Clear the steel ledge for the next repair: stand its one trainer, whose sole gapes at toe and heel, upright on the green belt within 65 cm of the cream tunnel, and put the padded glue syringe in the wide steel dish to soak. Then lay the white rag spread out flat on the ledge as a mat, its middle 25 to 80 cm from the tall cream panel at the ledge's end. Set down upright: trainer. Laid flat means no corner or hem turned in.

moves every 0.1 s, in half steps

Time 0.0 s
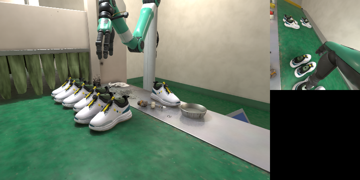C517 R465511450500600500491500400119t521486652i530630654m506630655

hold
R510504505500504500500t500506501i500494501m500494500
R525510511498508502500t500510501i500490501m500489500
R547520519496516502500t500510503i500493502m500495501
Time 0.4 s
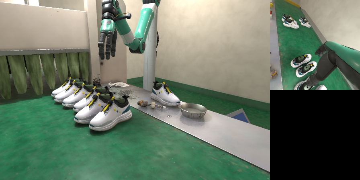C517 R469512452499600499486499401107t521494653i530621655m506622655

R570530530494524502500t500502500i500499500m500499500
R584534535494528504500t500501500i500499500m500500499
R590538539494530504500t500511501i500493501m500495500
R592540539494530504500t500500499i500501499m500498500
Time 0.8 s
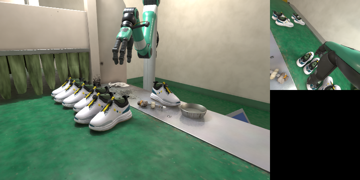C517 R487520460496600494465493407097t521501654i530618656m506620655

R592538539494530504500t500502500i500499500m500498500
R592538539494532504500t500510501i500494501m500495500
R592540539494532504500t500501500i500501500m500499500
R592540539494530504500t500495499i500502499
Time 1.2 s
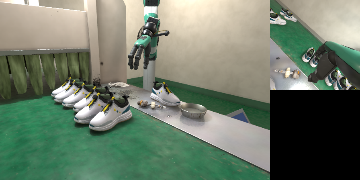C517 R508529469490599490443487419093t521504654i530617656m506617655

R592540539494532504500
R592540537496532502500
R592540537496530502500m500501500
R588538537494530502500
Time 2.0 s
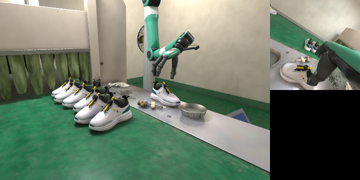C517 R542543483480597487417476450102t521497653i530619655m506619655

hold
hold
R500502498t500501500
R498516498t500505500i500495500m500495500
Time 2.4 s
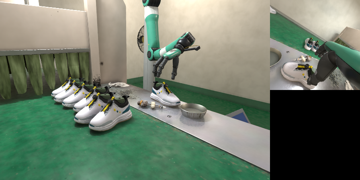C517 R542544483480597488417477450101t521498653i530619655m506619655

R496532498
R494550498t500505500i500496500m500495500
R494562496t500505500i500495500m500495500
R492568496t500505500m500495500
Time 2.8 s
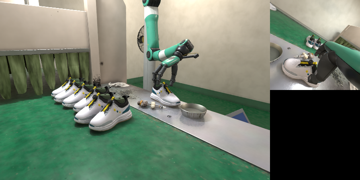C517 R541556482480597488417477450087t522504653i530612655m506612655

R492566496t500505500i500495500m500495500
R494554496t500504500i500495500m500495500
R496540496t500504500i500495500m500495500
R498522498t500504500i500495500m500495500
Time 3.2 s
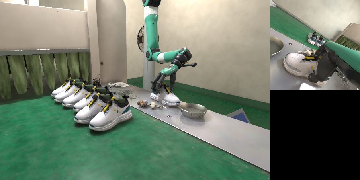C517 R540568482480597488417477450076t522509653i530606655m506606655

Rt500504500i500495500m500495500
Rt500504500i500495500m500495500
Rt500504500i500495500m500495500
Rt500504500i500495500m500495500
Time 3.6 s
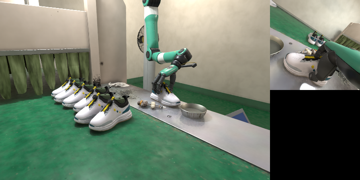C517 R540568482480597488417477450065t522514653i530600655m506600655

Rt500504500i500495500m500495500
Rt500504500i500495500m500495500
Rt500504500i500495500m500495500
Rt500499500i500495500m500495500
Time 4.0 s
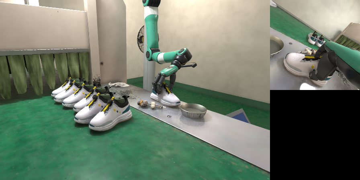C517 R540568482481597488417477450056t522517653i530594655m506593655

Ri500499500m500495500
Rm500495500
Rt500507499i500496499m500498499
Rt501519498i500488498m500495498
Rt502530495i500481496m500491497
Rt502532494i500479496m500489497
Rt503533493i500478495m500488497
R500498500500500500500
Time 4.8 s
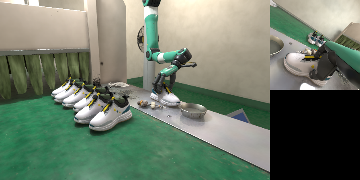C517 R540568482481597488416477450051t521519653i530592654m506590654

hold
R500496500
R498482500
R494460498
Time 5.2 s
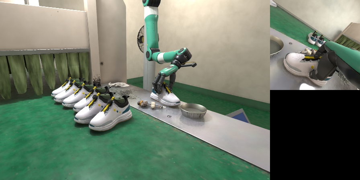C517 R539567482481597488417478450051t522519653i530591654m506590654

R488430495
R482404493
R473394492
R465396488
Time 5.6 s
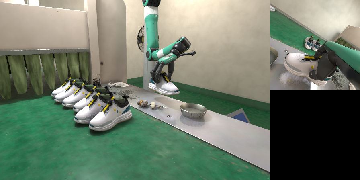C517 R535548480481597488417478450051t522519653i530591654m506589654

R447410481
R429426478500498500500
R414450473500496500500
R404472470
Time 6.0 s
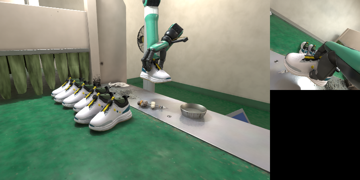C517 R520533475482598488417478448051t522519653i530591654m506589654

R400486468500498502500
R400492468498496502500
R398496468498496502500
R398496468
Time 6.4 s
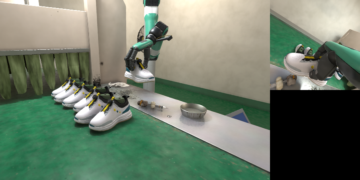C517 R497531468482598489419479446051t522519653i530591654m506589654

R398496468498498502500
R398498468498496502500
R398496466
R400496468498496500500
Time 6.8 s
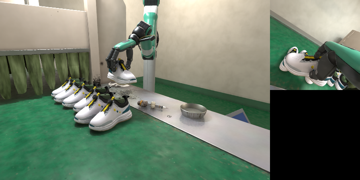C517 R475531461482598488420478444051t522519653i530591654m506589654

R398496468
R398496468496496502500
R400494466496496502500
R400496466498496500500
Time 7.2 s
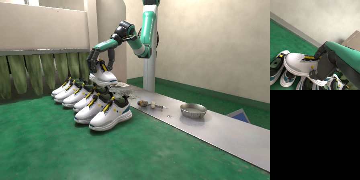C517 R452531454482598487422478442051t522519653i530591654m506589654

R398496466
R398496468498498500500
R400494468498496502500
R398496466498496502500
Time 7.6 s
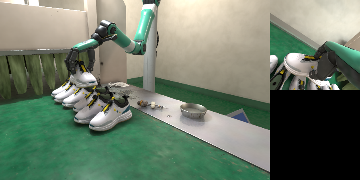C517 R429531446483598487423479440051t522519653i530591654m506589654

R400498466
R402504468496496500500
R410524469
R420546473498498500500
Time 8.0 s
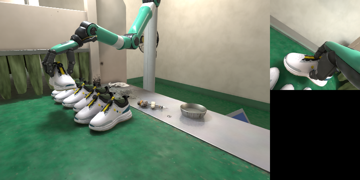C517 R407534439483598486425478438051t522519653i530591654m506589654

R447568479498498502500
R467580488
R490588495
R500584496
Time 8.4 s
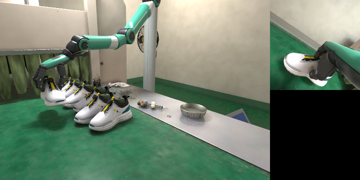C517 R398552436483598486425478437051t522519653i530591654m506589654

R504570498
R504546498
R504520498
R504504498
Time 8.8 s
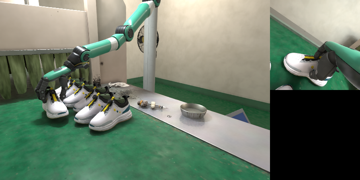C517 R398564436482597486425477437051t522519653i530591654m506589654

hold
hold
hold
R500496500
R500502500
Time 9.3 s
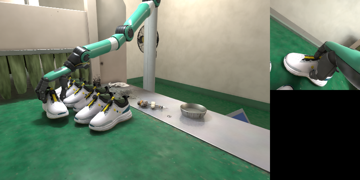C517 R398564436482597486425477437051t522519653i530591654m506589654

R500512500
R500520500
R500520500
R500512498
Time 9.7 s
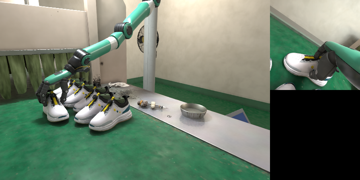C517 R398568436482597486425477437051t522519653i530591654m506589654

hold
R506506500500500498500
hold
hold
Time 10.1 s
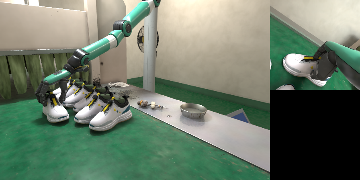C517 R398568436483597486425478437049t517520653i530590654m506589654

R500498500
hold
Rt508533493m501491498
hold
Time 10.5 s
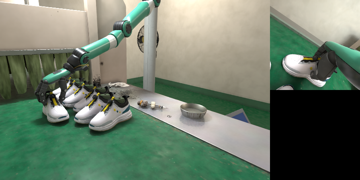C517 R397566436483598486425478437048t518520653i530588654m506587654

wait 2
R502510500t504517498i499491498m500496499
Rt499500500i500499500m499500500
Rt500499500i500501500m500501500
Rt501500500i500502500m500502500
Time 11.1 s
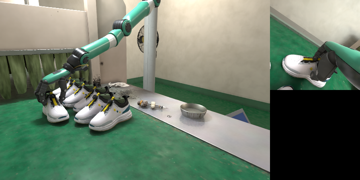C517 R397567435483598486425478437051t517516653i530588654m506588654

Rt501500500i500503500m501503500
Rt501499500i500503500m500503500
Rt502494500i500510500m500511500
Rt504490500i500514500m499515500
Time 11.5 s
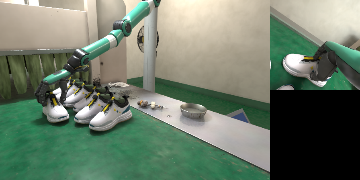C517 R398568436483597485425478437058t518515653i530594654m506593655

Rt503493500
Rt502499501
Rt501502500
hold
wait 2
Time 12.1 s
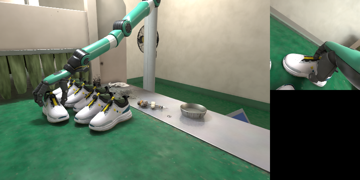C517 R398568436483597485425477438074t521510653i530605654m506605654

R504488502t500504500i500496500m500497500
R506472504t500510500i500490500m500492500
R508448504t500513500i500488500m500488500
R510424501t500508500i500495500m500498499
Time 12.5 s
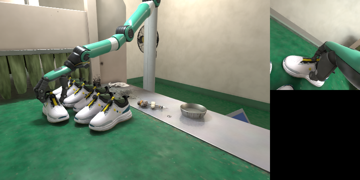C517 R399561436483597485425477438058t522519653i530596654m506597655

R518410501500498500500t500500501i500499500m500498500
R528408502502496500500t500502500i500498500m500497500
R552422505504494500500t500506499i500496500m500497500
R575444508506490498500t501519497i500488499m500494499
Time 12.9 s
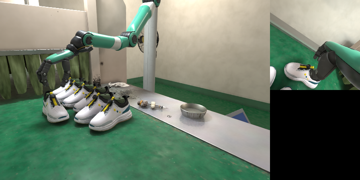C517 R406542437483597485427478435050t522523653i530593654m506594654

R591470511506488498500t500499500i500501500m500499500
R599490512506486498500t500495501i500502501
R601502512508486498500m500501501
R601504510508486498500
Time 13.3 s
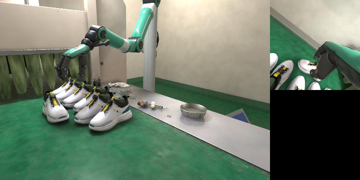C517 R427538440485598488434481428048t522524653i530592655m506593654

R603506510508486496500
R603506512508486496500
R601506512508486498500
R603506512508486498500
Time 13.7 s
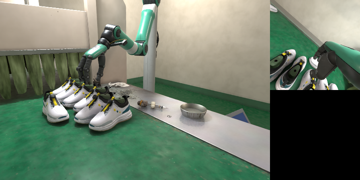C517 R450539443487599491442485420049t522523653i530592655m506593655

R603504510508486496500
R603504510508484496500
R601506510508484498500
R603506512508486498500
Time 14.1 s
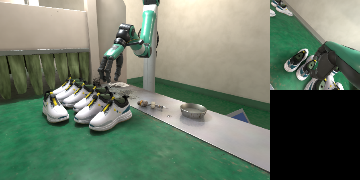C517 R472540446490599495451490413049t522523653i530592655m506593655

R603504512508486496500
R603504512508486496500
R601506510508486498500
R601508510506486498500
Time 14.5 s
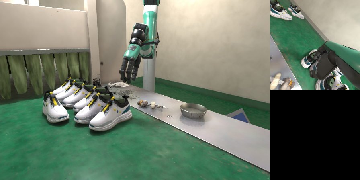C517 R495540449491600499461495408049t522523653i530592655m506593655

R599518510506488496500
R599528510506490496500
R591544511504492498500
R581558511502494498500
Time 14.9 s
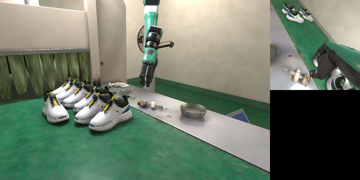C517 R517547452493600502468499405049t522523653i530592655m506593655

R571566510
R560566506
R544556505
R530538504
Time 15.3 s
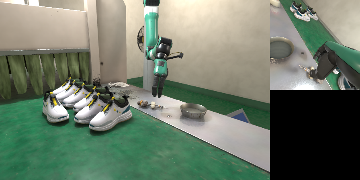C517 R530561454493600502469500405049t522523653i530592655m506593655

R516518501
hold
hold
hold
R500516502t500506500i500494500m500494500
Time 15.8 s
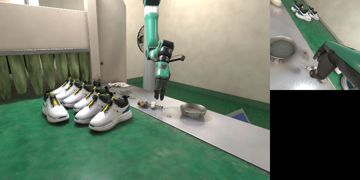C517 R532563454494600502469500405049t522523653i530592655m506593655

R502534502
R502548502t500506500i500494500m500494500
R502552502t500504500i500493500m500494500
R502548502t500504500i500494500m500494500
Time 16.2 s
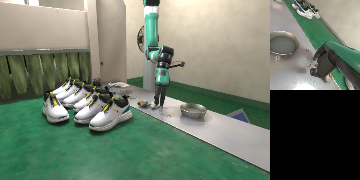C517 R533573454494600502469500405034t522530653i530584655m506585655

R502538500t499504500i500493500m500494500
R502520500t499504500i500493500m500494500
Rt500504500i500493500m500494500
R500500500t500505500i500493500m500494500
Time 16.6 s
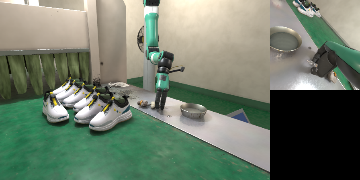C517 R533578454494600502469500405022t521535653i530576655m506577655

Rt500505500i500493500m500494500
Rt500505500i500493500m500494500
Rt500502500i500497499m500494500
Rt500502499i500496498m500499499
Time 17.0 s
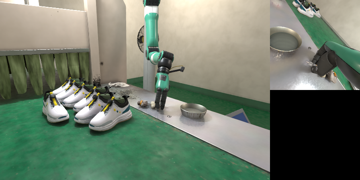C517 R533578454494600502469500405012t521538654i530570656m506571655

Rt501514496i500490496m500496497
Rt503526491i499483494m501493496
Rt504533487i499478491m501490495
hold
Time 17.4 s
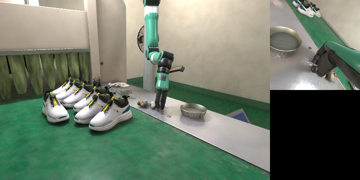C517 R533578454494600502469500405009t521540653i531568655m506570654

hold
R504484500
R510464495
R523444489500498502500
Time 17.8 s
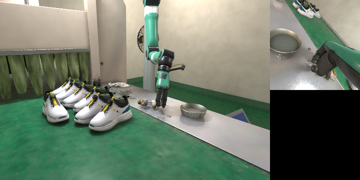C517 R534574454494600502469500405009t522540653i533568655m506571654

R539434482502498506500
R560444470505498510500
R580462459505498514500
R592484457505498516500
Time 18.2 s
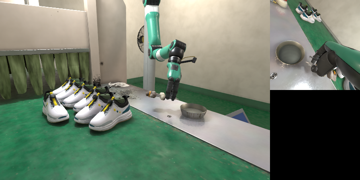C517 R547563448486599504471500404009t522540653i533568655m506571654

R594496456505496518500
R590502459505496516500
R584500461505496514500
R564500470503496512500
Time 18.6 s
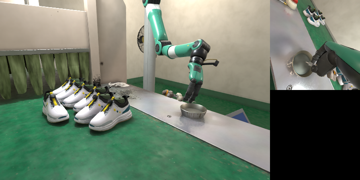C517 R566563439474596508473500404009t522540653i533568655m506571654

R543500481500498508500
R519500491t505532488i496479490m500489495
R506500498500498500500
hold
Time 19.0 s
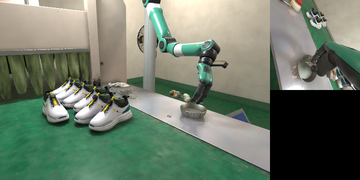C517 R572563436470595508474500403009t522540653i534567655m506571654

hold
R500510498
R500522500
R500528500
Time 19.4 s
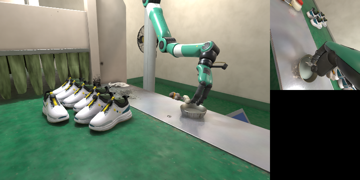C517 R572565436470595508474500403009t522539653i535567655m506571654

R500530500
R500530500
R500530500
R500530500
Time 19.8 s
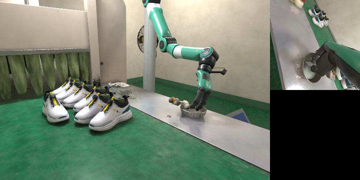C517 R572572436470595508474500403009t522539653i535567655m506571654

R500526500
R500514502t506533487i494479490
R500504502t503533488i494479491m500488495
hold
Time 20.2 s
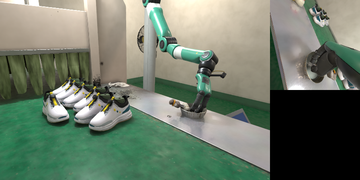C517 R572576436470595508475500403009t522539653i537565654m506570654

hold
hold
Rt504534488
Rt503525492i495486494m501494497
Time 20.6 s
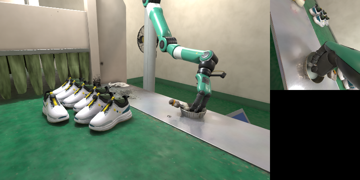C517 R572576436470595508475500403009t521538654i534565655m505570654

Rt501510497i497501498m501503499
Rt501499499i497510499m500509500
Rt501497500i498512500m501510500
Rt501495500i498513500m501508500
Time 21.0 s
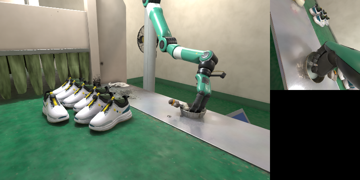C517 R571576436470595508475500403017t521538653i531575654m505578654

Ri499508500m501503500
Rt500499500i500502500
hold
Ri500498500m499499500
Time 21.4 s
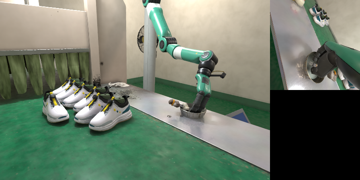C517 R571576436470595508475500403026t521535653i530581654m506581654

Ri500499500
hold
hold
hold
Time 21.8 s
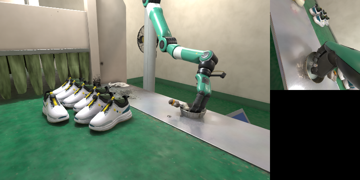C517 R572576436470595508475500403025t521536653i530581654m505580654

R500482500t500494500i500506500m500506500
R500460502t500490500i500510500m500510500
R498438506
R493422512502498500500
